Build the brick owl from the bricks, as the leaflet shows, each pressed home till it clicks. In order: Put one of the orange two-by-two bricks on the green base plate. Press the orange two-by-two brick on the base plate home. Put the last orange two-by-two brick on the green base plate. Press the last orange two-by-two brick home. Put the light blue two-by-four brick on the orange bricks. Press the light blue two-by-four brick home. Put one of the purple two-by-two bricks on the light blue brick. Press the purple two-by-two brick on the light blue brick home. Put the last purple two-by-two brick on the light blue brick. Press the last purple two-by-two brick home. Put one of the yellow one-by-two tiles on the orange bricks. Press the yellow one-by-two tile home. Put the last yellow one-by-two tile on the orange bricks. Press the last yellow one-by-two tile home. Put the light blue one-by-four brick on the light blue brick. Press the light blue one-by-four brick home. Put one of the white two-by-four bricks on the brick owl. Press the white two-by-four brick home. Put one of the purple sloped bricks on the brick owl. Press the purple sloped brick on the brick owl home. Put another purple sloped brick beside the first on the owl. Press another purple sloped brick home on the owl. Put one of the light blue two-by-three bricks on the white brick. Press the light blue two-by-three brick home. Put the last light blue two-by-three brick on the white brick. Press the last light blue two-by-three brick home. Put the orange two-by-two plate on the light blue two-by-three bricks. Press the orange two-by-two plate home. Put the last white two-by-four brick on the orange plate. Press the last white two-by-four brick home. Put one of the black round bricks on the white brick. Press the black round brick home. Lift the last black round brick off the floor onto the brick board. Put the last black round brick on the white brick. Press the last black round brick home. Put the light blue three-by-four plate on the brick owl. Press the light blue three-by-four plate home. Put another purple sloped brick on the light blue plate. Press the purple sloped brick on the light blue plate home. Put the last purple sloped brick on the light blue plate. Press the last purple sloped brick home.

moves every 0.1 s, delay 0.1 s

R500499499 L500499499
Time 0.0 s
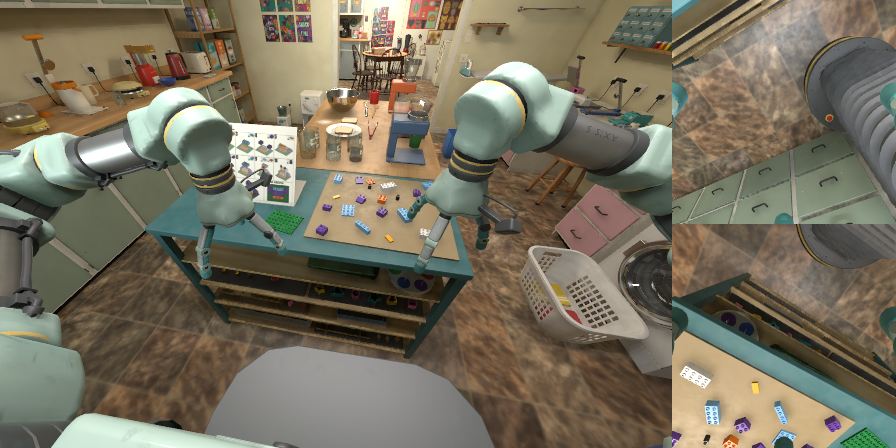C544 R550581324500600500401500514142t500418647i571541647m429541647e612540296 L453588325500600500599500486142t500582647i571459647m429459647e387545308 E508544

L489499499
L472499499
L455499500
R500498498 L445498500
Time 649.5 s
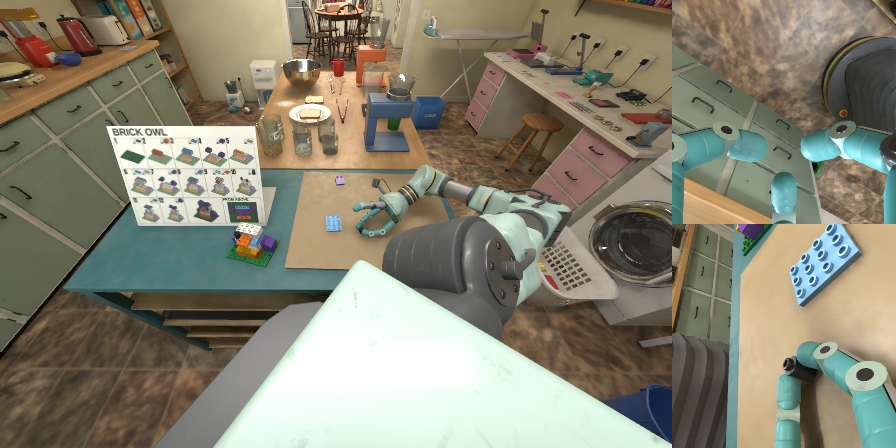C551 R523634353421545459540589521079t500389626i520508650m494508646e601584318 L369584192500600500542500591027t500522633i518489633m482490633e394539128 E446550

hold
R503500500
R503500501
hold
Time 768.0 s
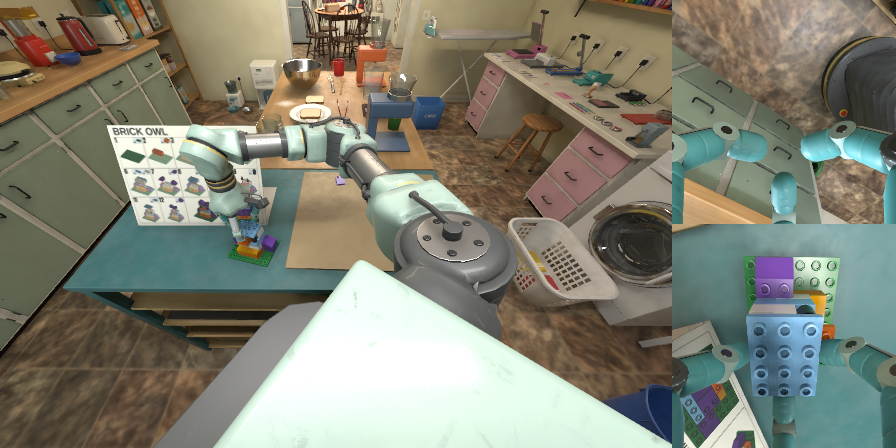C551 R438619344497600500430498429046t500466647i530517646m479512647e508567360 L370584191501600500542500591027t500522633i518489633m482490633e395539127 E446550

Rt500483500i511506500m486508503
Rt500483499i511507500m485509503
Rt500495500i505503500m485509502
Rt500504500i499500500m484509500
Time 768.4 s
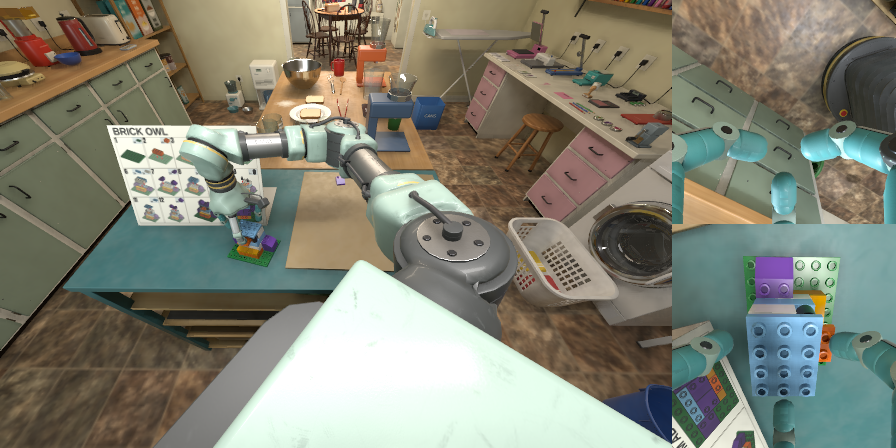C551 R438619344497600500430498429078t500449646i541524646m462522650e508567360 L370584191501600500542500591027t500522633i518489633m482490633e395539127 E446550

Rt500507500i497498500m484509499
Rt500505500m484509498
Ri498499500m484509497
Rm484509496
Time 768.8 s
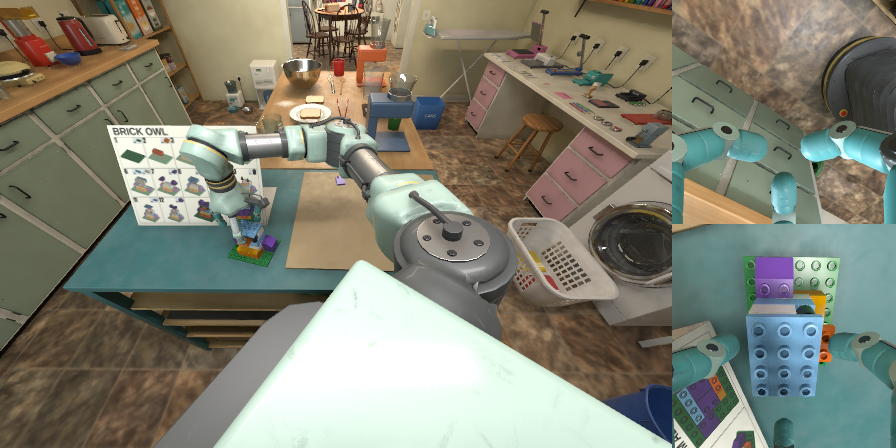C551 R438619344497600500430498429086t500456646i538522647m443533649e508567360 L370584191501600500542500591027t500522633i518489633m482490633e395539127 E446550

Rm485509495
Rm485509494
Rm485509492
Rm485508491
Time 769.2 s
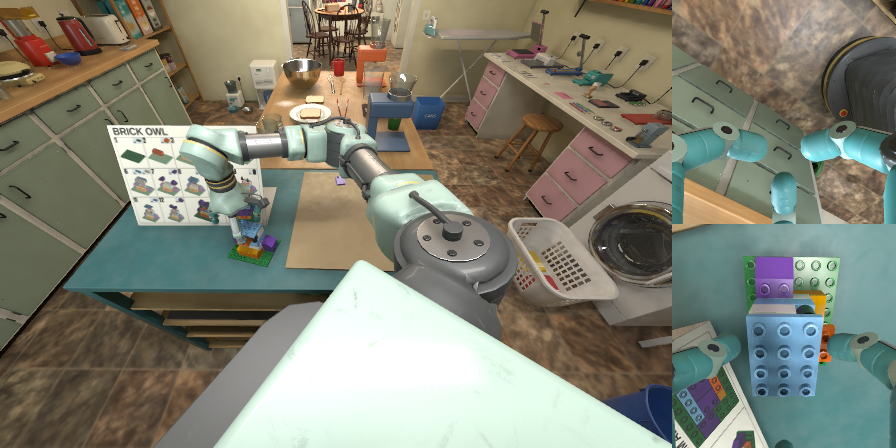C551 R438619344497600500430498429101t500457647i538522647m424544642e508567360 L370584191501600500542500591027t500522633i518489633m482490633e395539127 E446550

Rm486508490
R501498500m490506493
R501495500m493504495
R501491500m495503497
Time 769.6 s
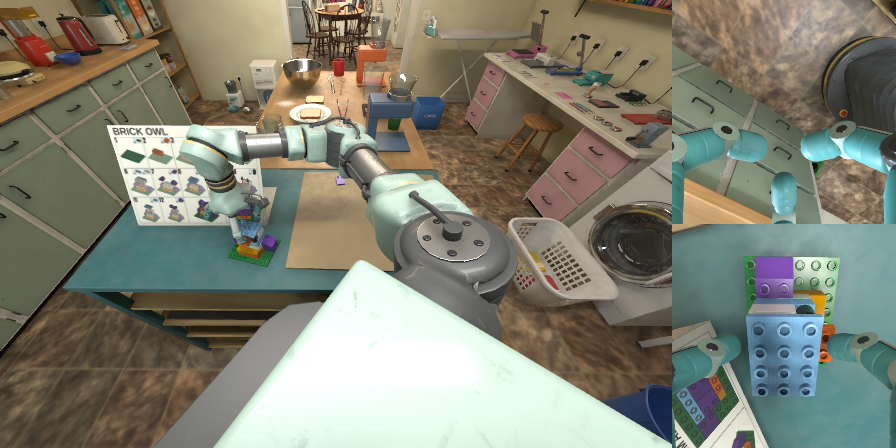C551 R438619344497600500430498429111t500457647i538522647m410552632e508566360 L370584191501600500542500591027t500522633i518489633m482490633e395539127 E446550

R501487500m496503497
R502485500m496503496
R504487500m496502496
R506489500500501499500t500501500
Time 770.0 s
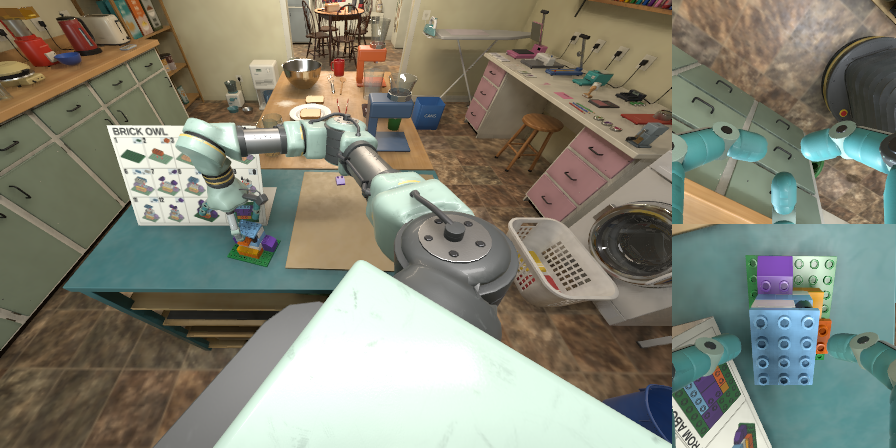C551 R438615344497600500430498429115t500457647i538522647m405555629e508564360 L370584191501600500542500591027t500522633i518489633m482490633e395539127 E446550

R508492499500501498500
R508493499500501497500
Rt500501500
R504496500
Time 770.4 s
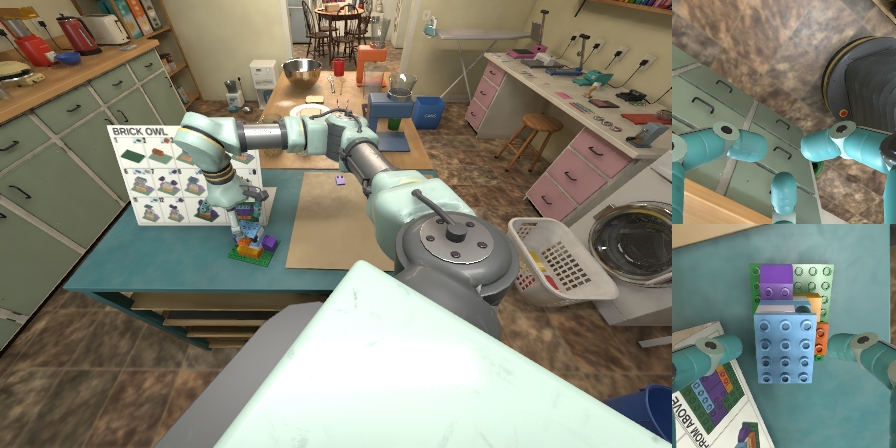C551 R440613343500600500429500430114t500458647i538522647m405555629e508562360 L370584191501600500542500591027t500522633i518489633m482490633e395539127 E446550

hold
hold
hold
Rt500497500i492495500
Rt500515500i494496503
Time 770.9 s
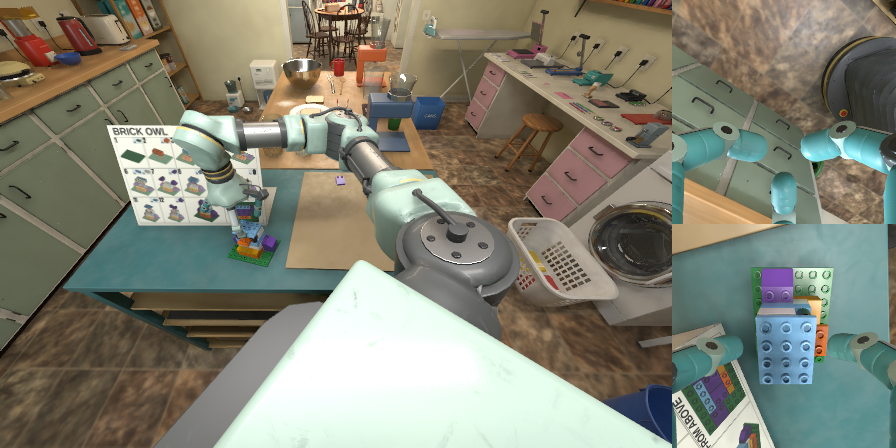C551 R440612344500600500429500430114t500458647i537522647m405555629e508562360 L370584191501600500542500591027t500522633i518489633m482490633e395539127 E446550

Rt500506505i494496503
Rt500507504i494497502
Rt500510502i494497502
Rt500515499i493496501
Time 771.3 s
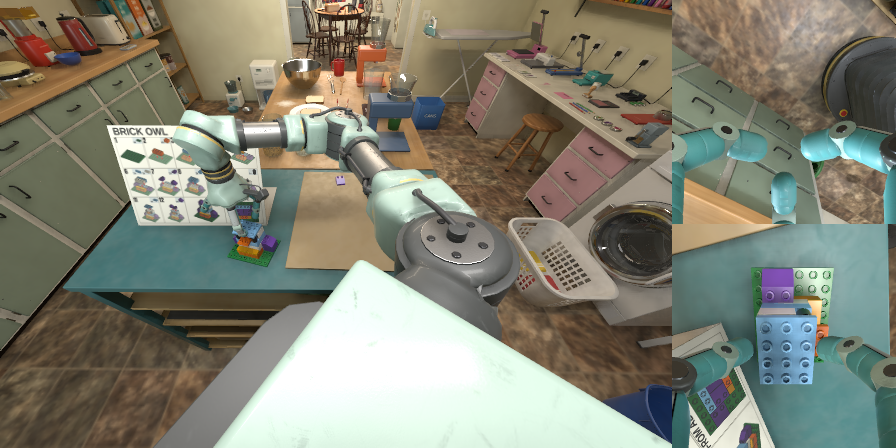C551 R440612344500600500429500430102t500467651i529517650m405555629e508562360 L370584191501600500542500591027t500522633i518489633m482490633e395539127 E446550

Rt500516498i492495500
Rt500516497i490494499
Rt500512497i490494498
Ri490494498
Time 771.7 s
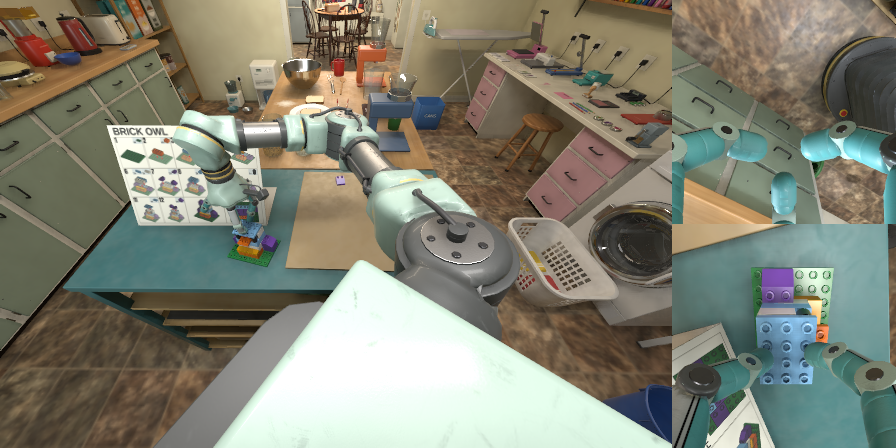C551 R440612344500600500429500430081t500487648i519511650m405555629e508562360 L370584191501600500542500591027t500522633i518489633m482490633e395539127 E446550

Ri489494497
hold
hold
hold
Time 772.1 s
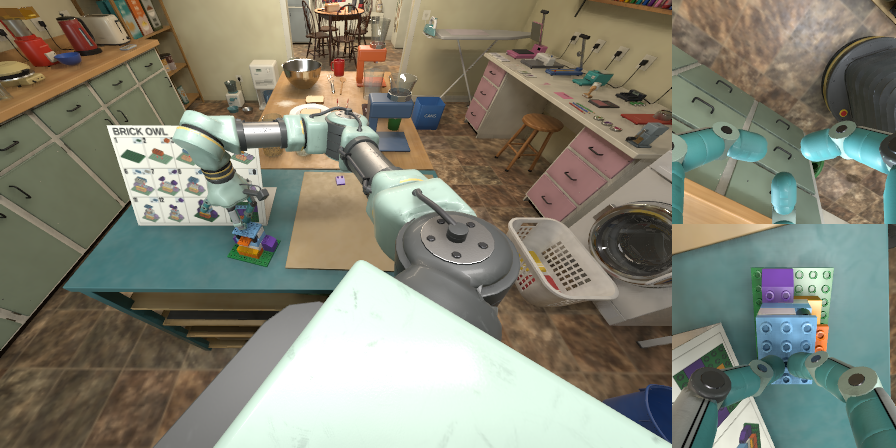C551 R440612344500600500429500430069t500492647i508505647m405555629e508562360 L370584191501600500542500591027t500522633i518489633m482490633e395539127 E446550

R502501500
R502504500
R502506500
R501506500
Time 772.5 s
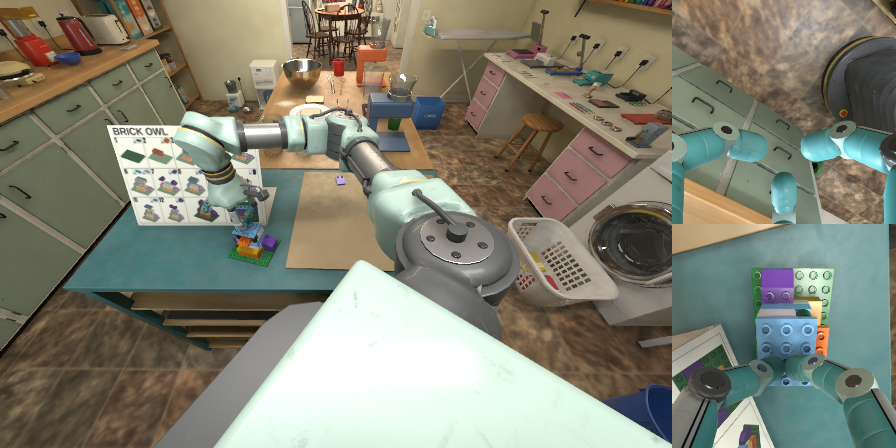C551 R440614344500600500429500430069t500492647i508505647m405555629e508563360 L370584191501600500542500591027t500522633i518489633m482490633e395539127 E446550

R501505500
R501505500
R502505500
R502505500
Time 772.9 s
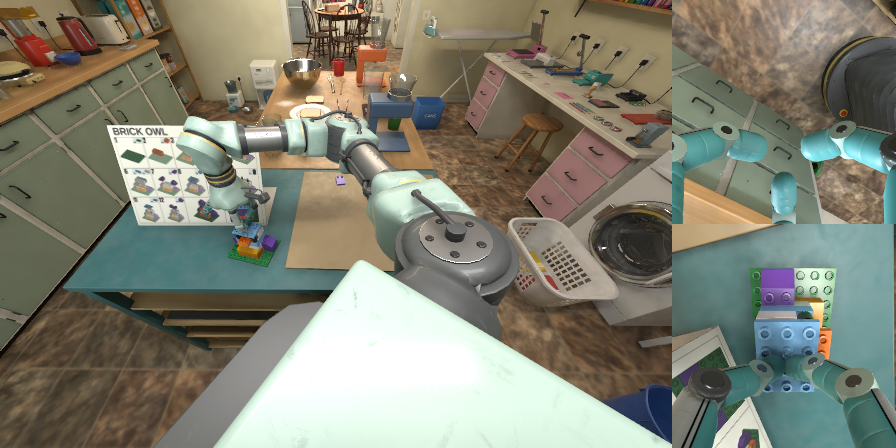C551 R440615344500600500429500430069t500492647i507505647m405555629e508564360 L370584191501600500542500591027t500522633i518489633m482490633e395539127 E446550

R502506500
R501508500i499499500
R501509500i499498500
R501511501
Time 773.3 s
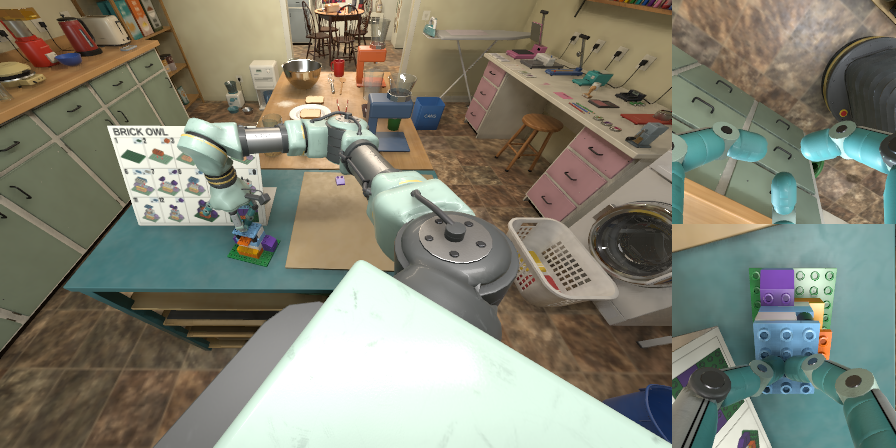C551 R436617346500600500430500428068t500492646i507504646m405555629e504566364 L369586192500600500540500592027t500522633i518489633m482490633e396540129 E446550

R502513501
R502514501t500500501i500498501
R502516501
R502517501
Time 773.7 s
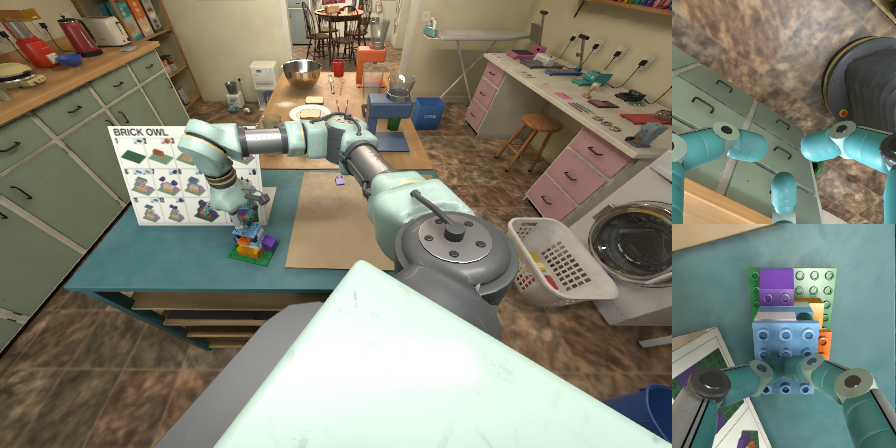C551 R435618346500600500430500428067t500492646i506504646m405555629e503566364 L369586192501600500540500592027t500522633i518489633m482490633e395540130 E446550

Ri501500500
Rt500499500
hold
R501515500i502499501
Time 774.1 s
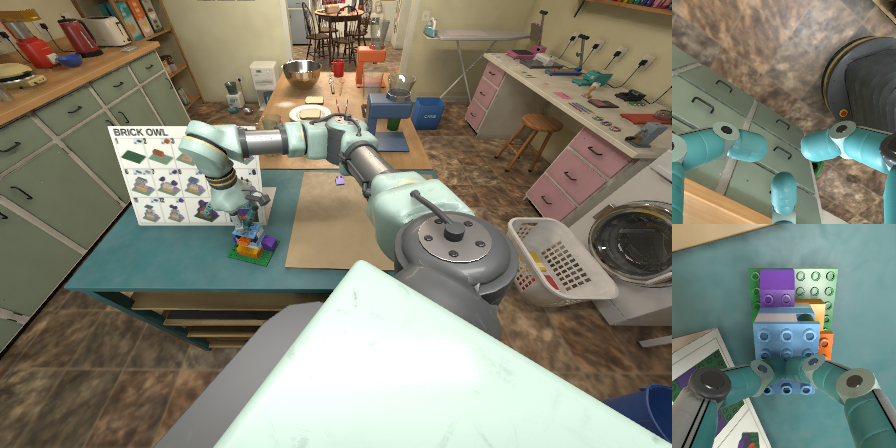C551 R435618347500600500430500428068t500493645i507505645m405555629e503566364 L369586193500600500540500592027t500522633i518489633m482490633e395540130 E446550

Rt500498502i502498503
Ri500496502
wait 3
R502516501
R502517501
R502518501
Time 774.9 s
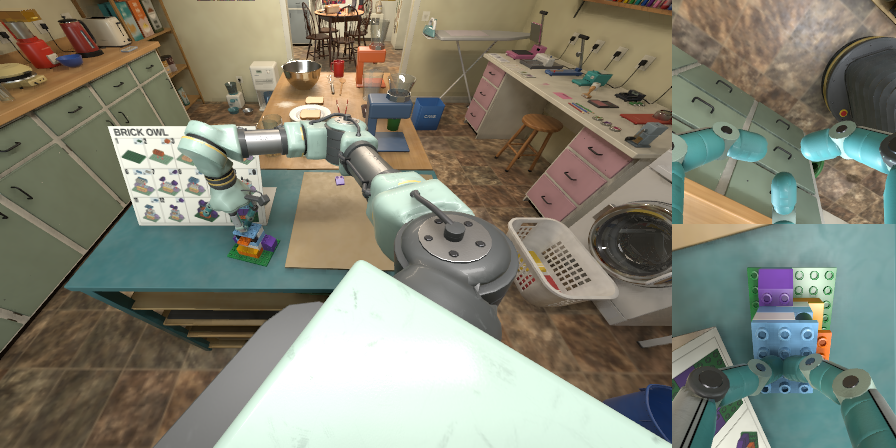C551 R435618347499600500430500428068t500491646i506503646m405555629e503566365 L369586193500600500540500592027t500522633i518489633m482490633e395540130 E446550

R502519501
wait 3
R503516501
R503513502t500501501i501502501
R503510501t500502501i502503501
R502507501t500503500i503503501
R502504500
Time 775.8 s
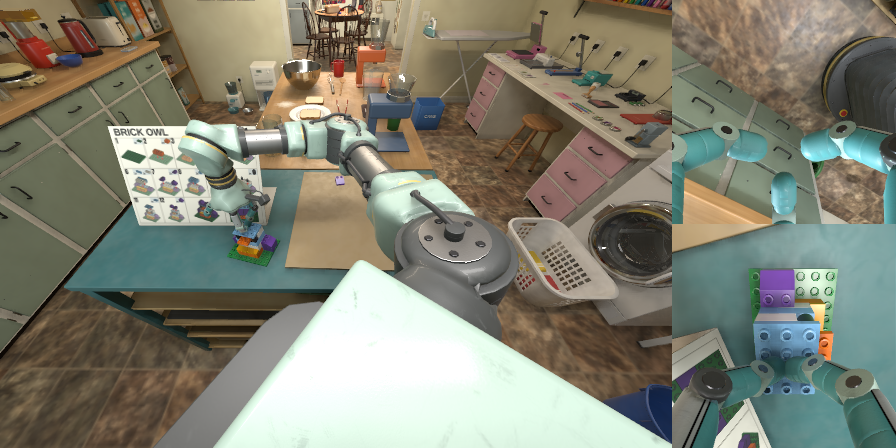C551 R436618347500600500430500429067t500494646i507506646m405555629e503566365 L369586193501600500540500592027t500522633i518489633m482490633e395540130 E446550

R501500499t500499501i503499502
R501497499t500497501i503498502
R501494499
R502492499i499498500
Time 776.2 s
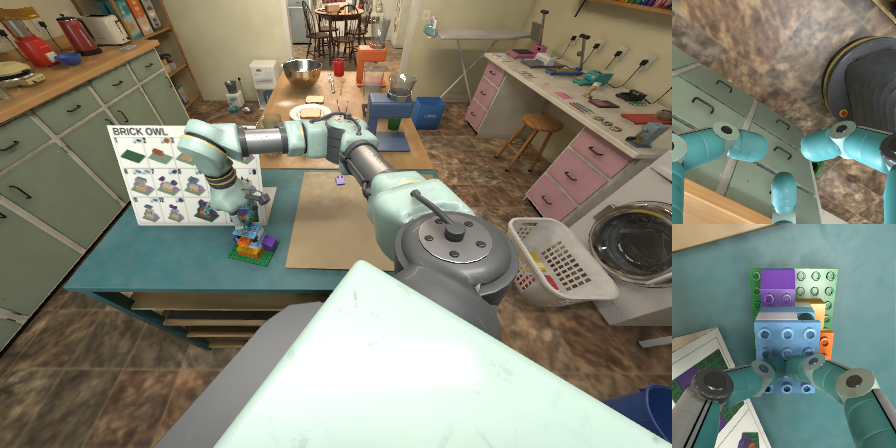C551 R440616344500600500429500430069t500492647i508505647m405555629e508564360 L369584192501600500542500591027t500522633i518489633m482490633e395539128 E446550

R502489500
R500485500t500500499i498500499
R497482501
R494479502
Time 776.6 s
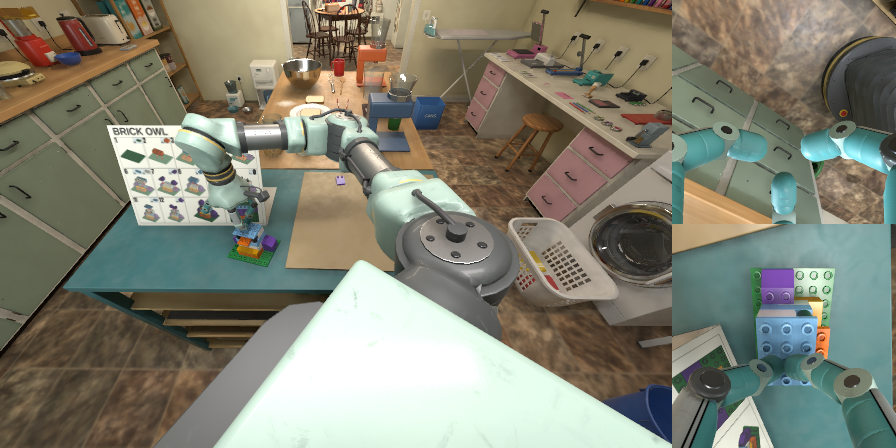C551 R440612344500600500429500430069t500491646i507504647m405555629e508562360 L370584191500600500542500591027t500522633i518489633m482490633e395539127 E446550

R493478502
R493478502
R494479502
R496484501
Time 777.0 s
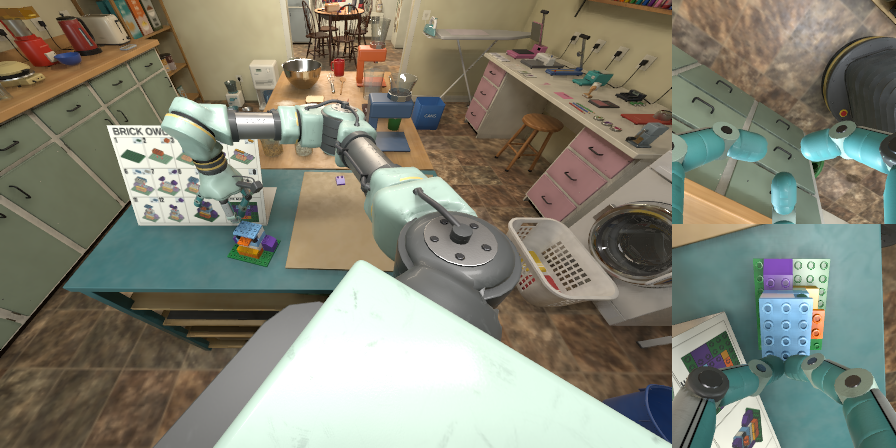C551 R437606344500600500429500430069t500491646i507504647m405555629e505558360 L370584191501600500542500591027t500522633i518489633m482490633e395539127 E446550

hold
hold
hold
hold
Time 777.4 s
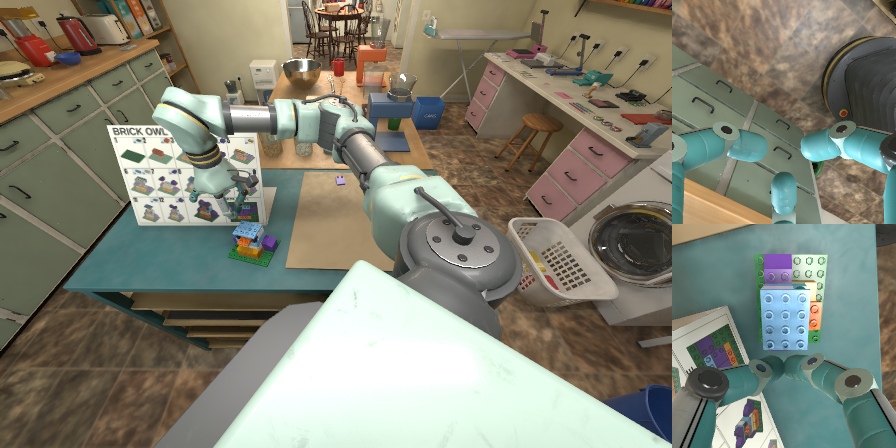C551 R436604344500600500429500430069t500491646i507504647m405555629e504556360 L370584191501600500542500591027t500522633i518489633m482490633e395539127 E446550

Rt500491500i507504500
Rt500492499
Rt500491499i507504500
Rt500488500i507504499
Rt500486501i506504499
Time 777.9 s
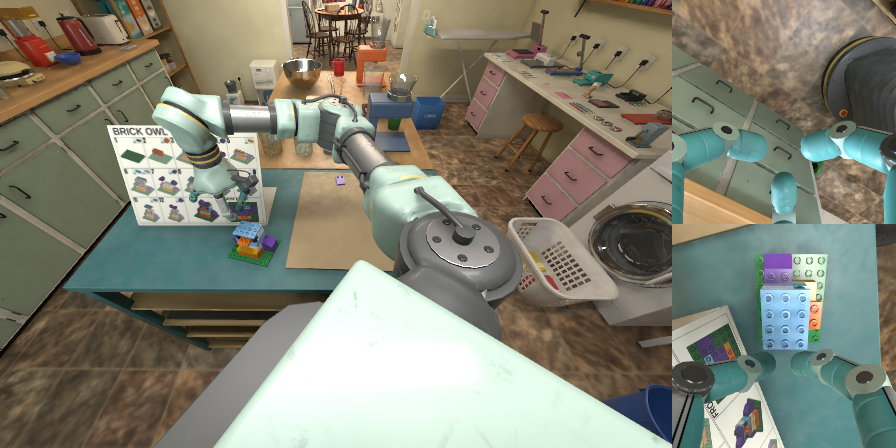C551 R436604344500600500429500430080t500482645i514508647m405555629e504556360 L370584191501600500542500591027t500522633i518489633m482490633e395539127 E446550

Rt500487501i508504500
Ri509505501
Ri510506501
hold
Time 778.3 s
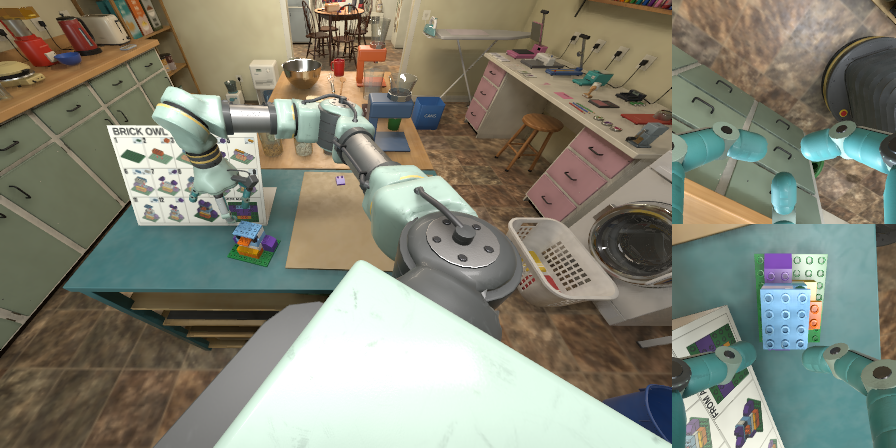C551 R436604344500600500429500430097t500467646i524514646m405555629e504556360 L370584191501600500542500591027t500522633i518489633m482490633e395539127 E446550

hold
hold
hold
R509499501
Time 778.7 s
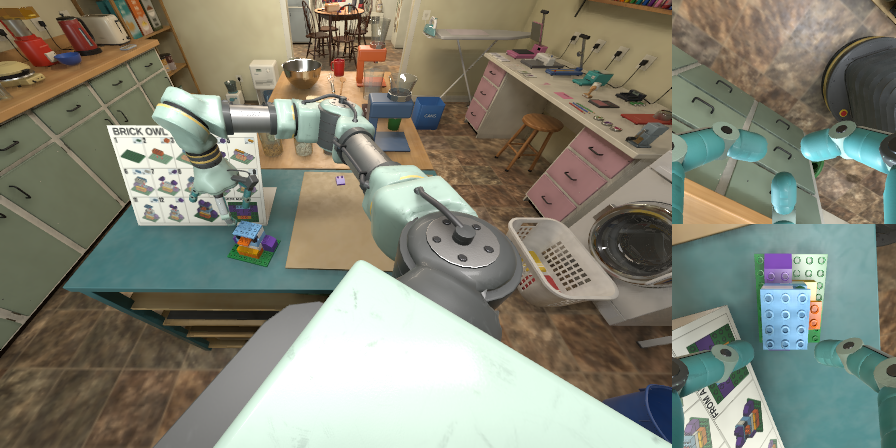C551 R436604344500600500429500430102t500467646i529517647m405555629e504556360 L370584191501600500542500591027t500522633i518489633m482490633e395539127 E446550

R517499503
R528499504
R536500505
R545500506
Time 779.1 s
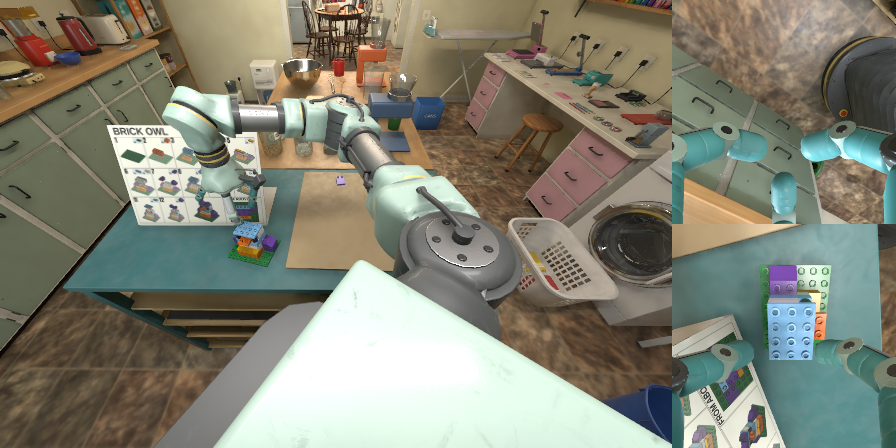C551 R443604345500600500429500430102t500467646i529517647m405555629e511556362 L370584191501600500542500591027t500522633i518489633m482490633e396539127 E446550

R552500508
R557500508
R560501509
R561501508
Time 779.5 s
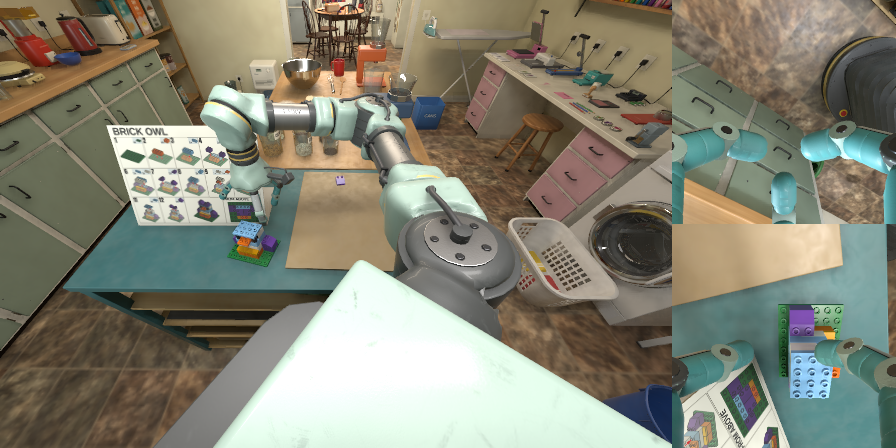C551 R459604348499600500429500430102t500467646i529517647m405555629e527557363 L370584191501600500542500591027t500522633i518489633m482490633e395539127 E446550

R561502508
R560502509
R559502511500499500500
R557504517500498499500
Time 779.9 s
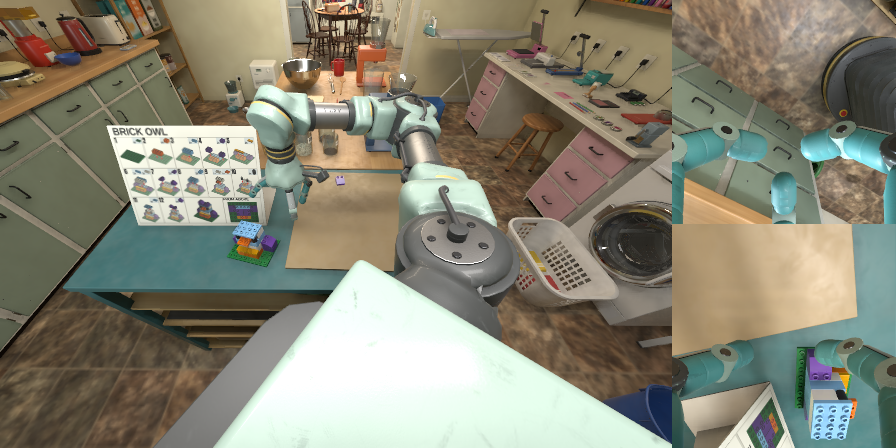C551 R478605351500600500429500430102t500467646i529517647m405555629e547556362 L370584191501600500542500591027t500522633i518489633m482490633e395539127 E446550

R555505522500497499500
R553507527500496500500
R552507530500496500500
R551507531500496500500
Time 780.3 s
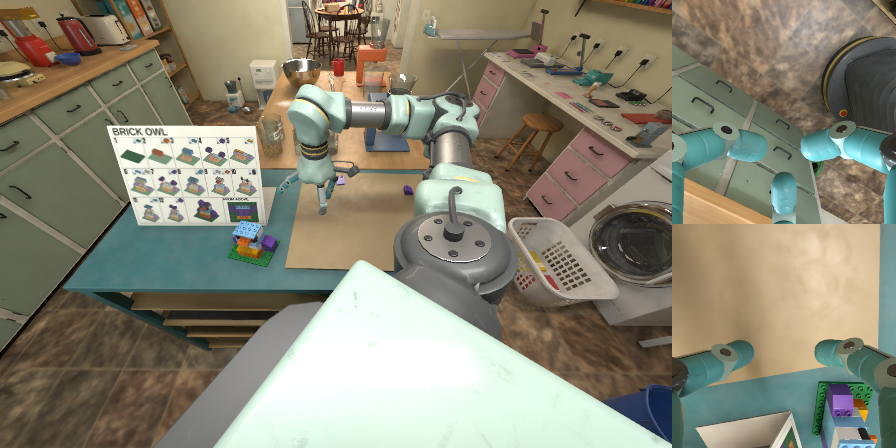C551 R494607358500600500432500427102t500467646i529517647m405555629e565554357 L370584191501600500542500591027t500522633i518489633m482490633e395539127 E446550

R551507531500496500500
R551507531500496500500
R551507531501496500500
R552507531501496500500
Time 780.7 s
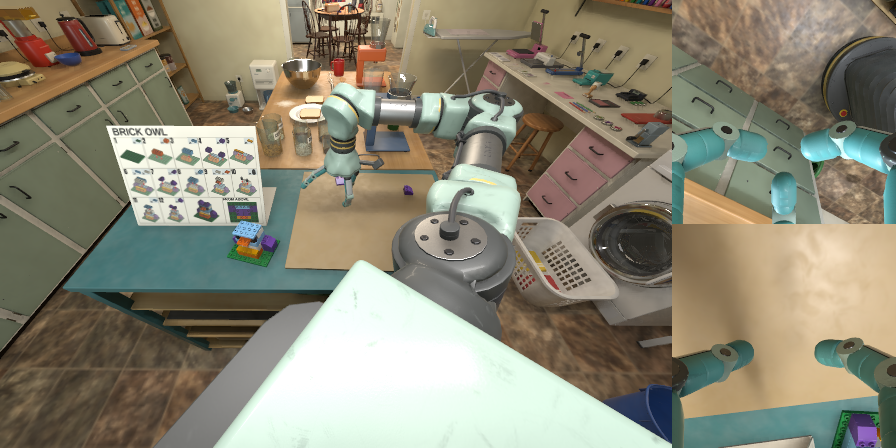C551 R510610368500600499435499424102t500467646i529517647m405555629e578550350 L370584191501600500542500591027t500522633i518489633m482490633e395539127 E446550

R552508530501496500500
R552508530500496500500e526493481
R552507530500496500500
R552507531500496499500
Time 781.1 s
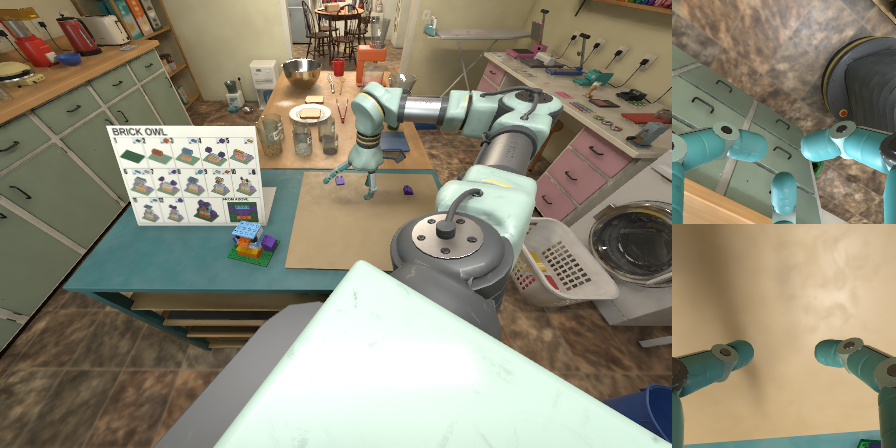C551 R526613378499600500439499421102t500467646i529517647m405555629e587547343 L369584192501600500542500591027t500522633i518489633m482490633e395539128 E446550

R551506531501496499500
R551507531501496500500
R551507530501496500500
R551507530500496500500
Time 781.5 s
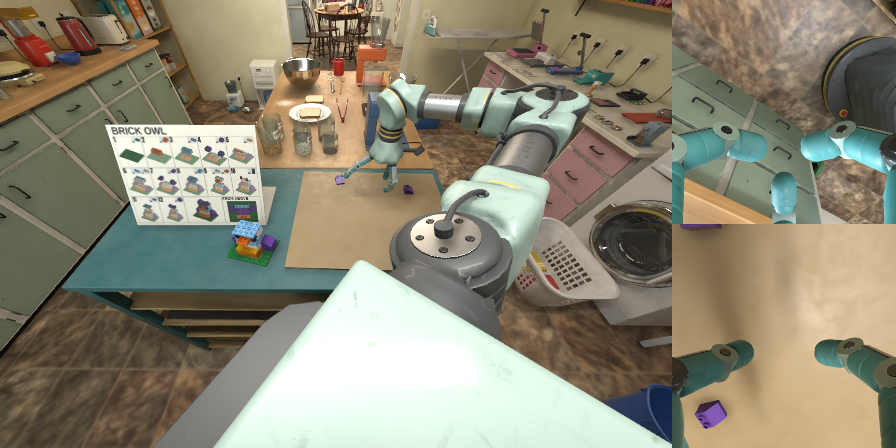C551 R542615387500600500442499418102t500467646i529517647m405555629e592544339 L369583192500600500542500591027t500522633i518489633m482490633e394539128 E446550

R550507529501496500500e505501496
R549507529501496500500
R548507528501496500500
R541510524
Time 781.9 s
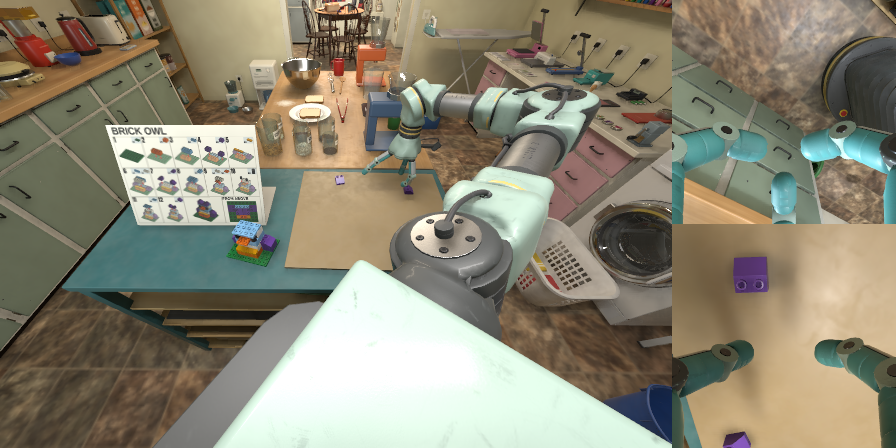C551 R557617397499600500446499416102t500467646i529517647m405555629e593545338 L369583192500600500542500591027t500522633i518489633m482490633e394539128 E446550

R533515519500497499500
R520519511
R511520505
R504514501
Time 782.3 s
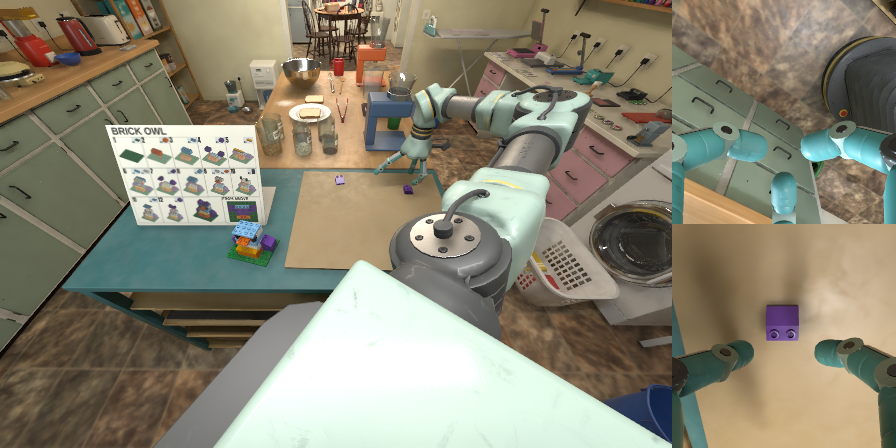C551 R565623402500600499448499415102t500467646i529517647m405555629e591546339 L369583192500600500542500591027t500522633i518489633m482490633e394539128 E446550

hold
hold
hold
hold
hold
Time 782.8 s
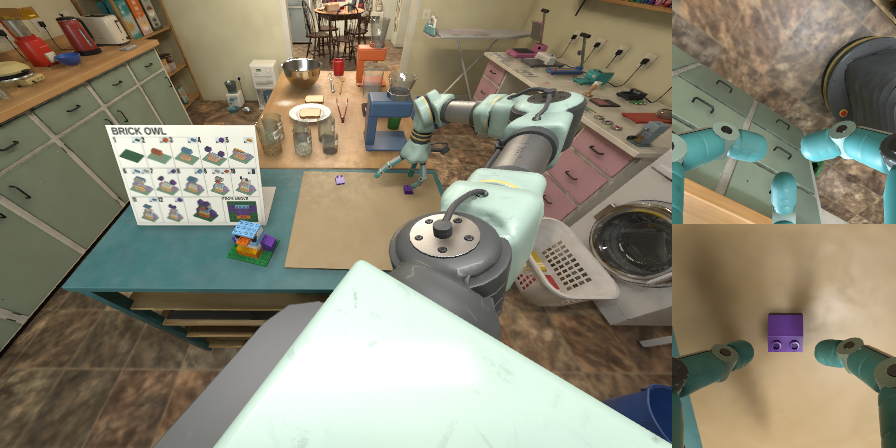C551 R566625402500600500448500415102t500467646i529517647m405555629e591546339 L369583192500600500542500591027t500522633i518489633m482490633e394539128 E446550

hold
hold
R499498499
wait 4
R501506498
R502512498
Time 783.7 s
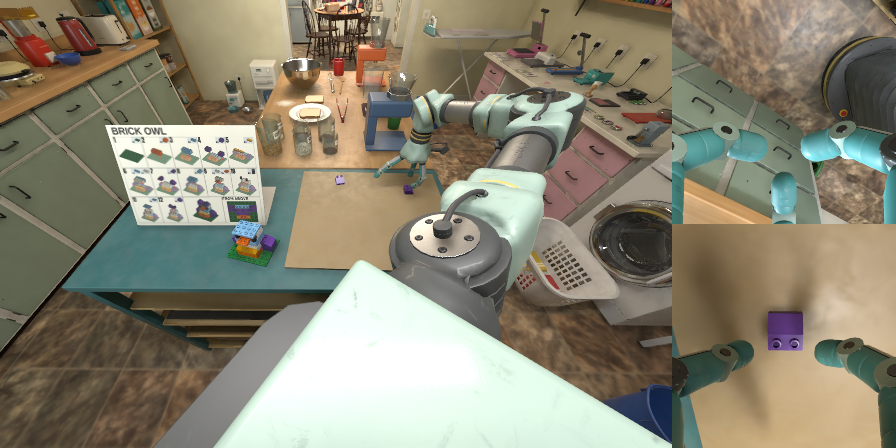C551 R565625402500600500448500415102t500467646i529517647m405555629e591546340 L369583192500600500542500591027t500522633i518489633m482490633e394539128 E446550

R502516498
R501515499
R501513499
R501511499
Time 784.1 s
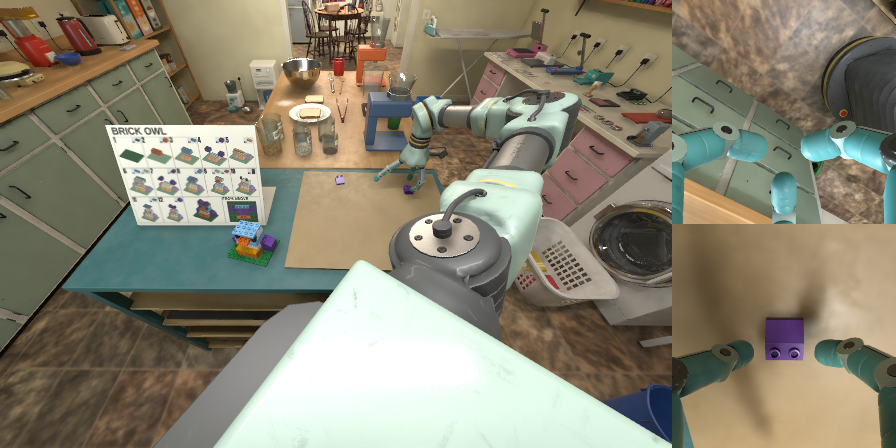C551 R566630402500600500448500415102t500467646i529517647m405555629e590547341 L369583192500600500542500591027t500522633i518489633m482490633e394539128 E446550

R501511499
R501510498
R500507499
hold
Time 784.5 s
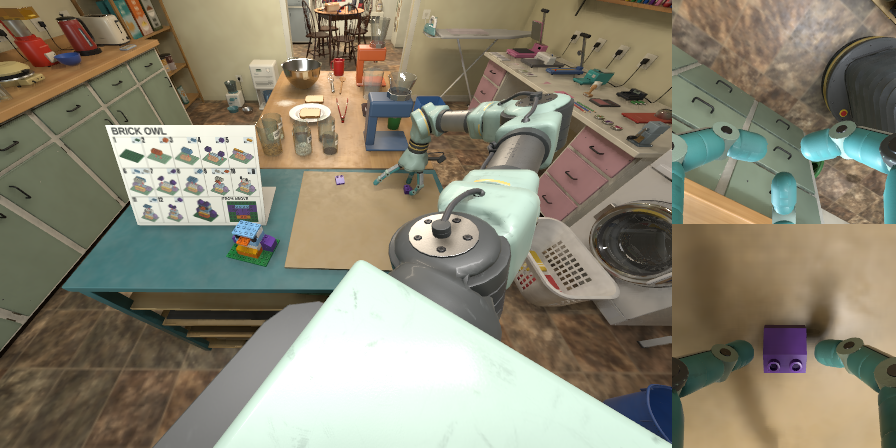C551 R566634402500600500448500415102t500467646i529517647m405555629e589548341 L369583192500600500542500591027t500522633i518489633m482490633e394539128 E446550

hold
hold
hold
Rt500509500i493496501
hold
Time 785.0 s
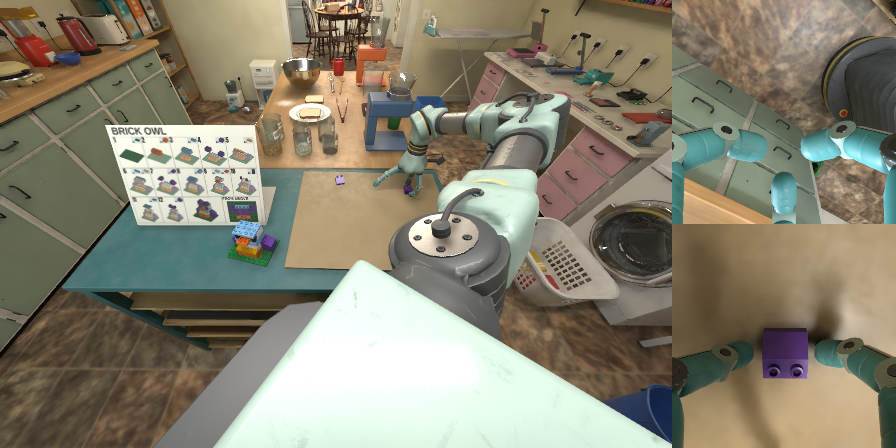C551 R566635402500600500448500415102t500467646i529517647m405555629e589548341 L369583192500600500542500591027t500522633i518489633m482490633e394539127 E446550

Ri492495501
Ri491494499
Rt500502500i490494498
Rt500504499i490493497
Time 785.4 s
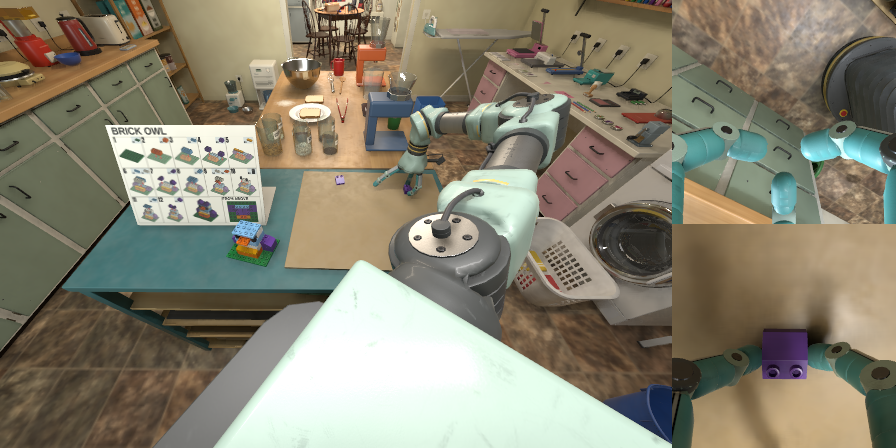C551 R566635402500600500448500415091t500474647i521513648m405555629e589548341 L369583192500600500542500591027t500522633i518489633m482490633e394539128 E446550

Rt500507498
Rt500509497
Rt500511497
Rt500511496
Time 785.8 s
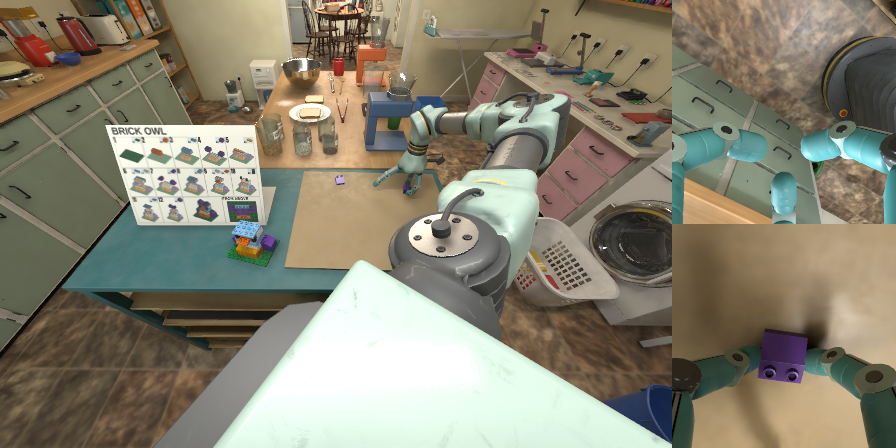C551 R566635402500600500448500415089t500475647i518514648m405555629e589548341 L369583192500600500542500591027t500522633i518489633m482490633e394539128 E446550

hold
hold
R501497498
R500495498
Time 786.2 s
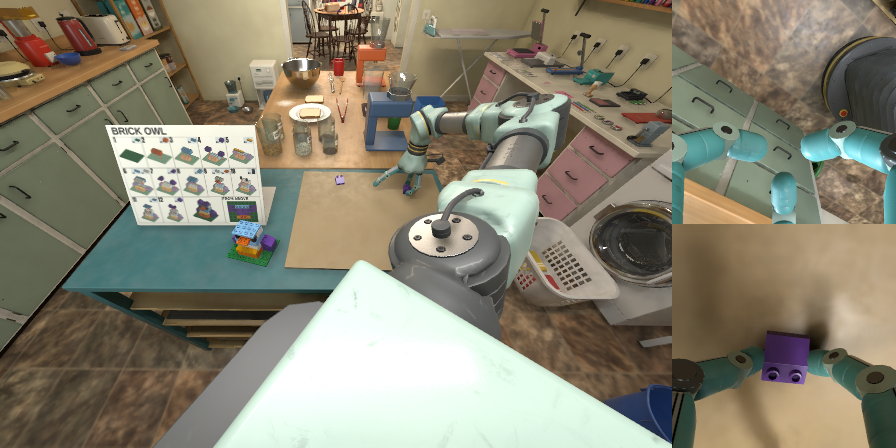C551 R566634402500600500448500415089t500477646i518515649m405555629e589548341 L369583192500600500542500591027t500522633i518489633m482490633e394539128 E446550

R501492499
R501490499
R501489499
R501489499
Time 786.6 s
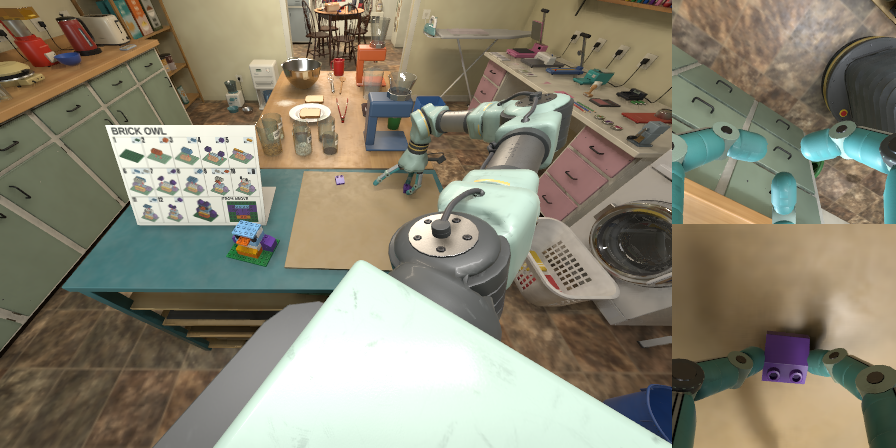C551 R566633402500600500448500415089t500477646i518516649m405555629e590547341 L369583192500600500542500591027t500522633i518489633m482490633e394539127 E446550

hold
hold
hold
hold
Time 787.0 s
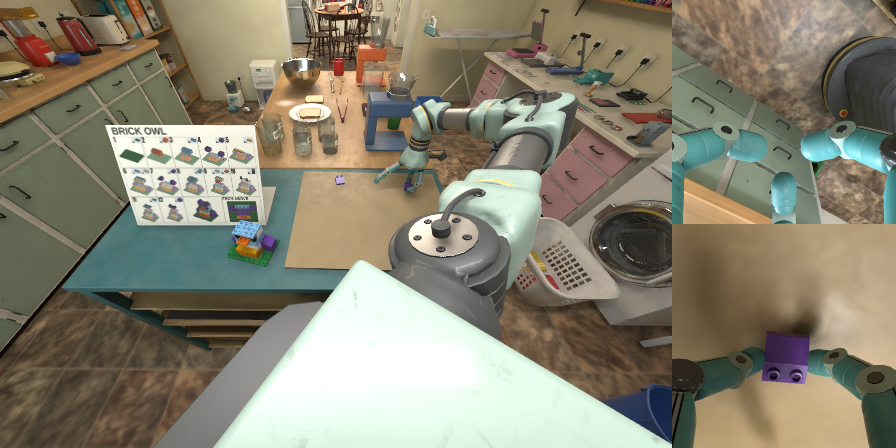C551 R566631402500600500448500415089t500477646i518516649m405555629e590547340 L369583192500600500542500591027t500522633i518489633m482490633e394539128 E446550

R495495495
R490492491
R483488485
R477486481
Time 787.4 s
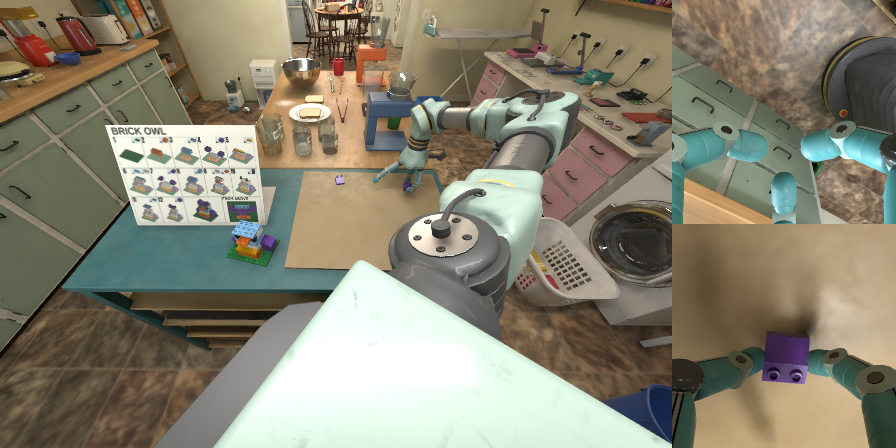C551 R563629400500600500448500415089t500477646i518516649m405555629e591546340 L369583192500600500542500591027t500522633i518489633m482490633e394539127 E446550

R470486476500501500500e506499495
R464488472500502501500
R459490469
R456492467499502501500
